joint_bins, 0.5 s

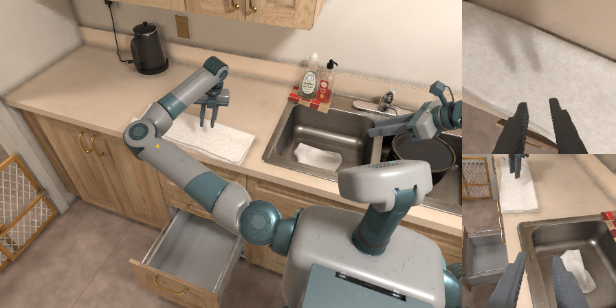R joints 132 43 -92 128 -67 44 22, 445 16 1207, 26 72 -64, 94 -34 0, 36. L joints 122 78 -106 101 88 -108 47, 497 603 1011, 2 21 -98, 45 -87 -18, 30. Torso joints 604. Camera -374 130 1834, 65 28 -71, 38 -93 -2

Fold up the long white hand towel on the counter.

128 128 128 128 128 128 128 71 116 110 134 161 156 145 121 60 128
